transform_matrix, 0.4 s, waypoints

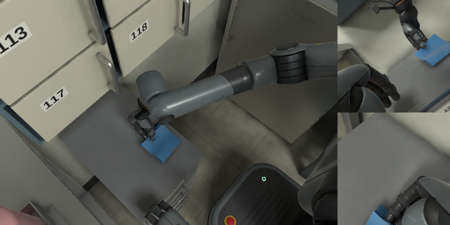R 515 174 665, -53 11 -84, 85 6 -52, 5, tips 16 36 124, 24 57 126, 6 57 125, -13 56 122. L 312 314 668, 40 0 -92, -92 2 -40, 36, tips 17 -20 124, 26 -73 125, 6 -73 124, -15 -73 121. Camera 233 379 1516, 31 -32 -90, -73 -68 -1
right matrix: 0.006 0.850 -0.527 0.515 0.991 0.065 0.115 0.174 0.132 -0.523 -0.842 0.665; gripper: 0.005; thumb: 0.016 0.036 0.124; index: 0.024 0.057 0.126; middle: 0.006 0.057 0.125; ring: -0.013 0.056 0.122
left matrix: -0.017 -0.916 0.401 0.312 -1.000 0.017 -0.003 0.314 -0.004 -0.401 -0.916 0.668; gripper: 0.036; thumb: 0.017 -0.020 0.124; index: 0.026 -0.073 0.125; middle: 0.006 -0.073 0.124; ring: -0.015 -0.073 0.121

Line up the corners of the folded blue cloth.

right matrix: 0.006 0.849 -0.528 0.514 0.991 0.064 0.115 0.173 0.132 -0.524 -0.841 0.670; gripper: 0.044; thumb: 0.016 0.017 0.124; index: 0.026 0.077 0.124; middle: 0.006 0.077 0.124; ring: -0.015 0.077 0.121
left matrix: -0.016 -0.916 0.401 0.312 -1.000 0.017 -0.002 0.314 -0.005 -0.401 -0.916 0.668; gripper: 0.035; thumb: 0.017 -0.021 0.124
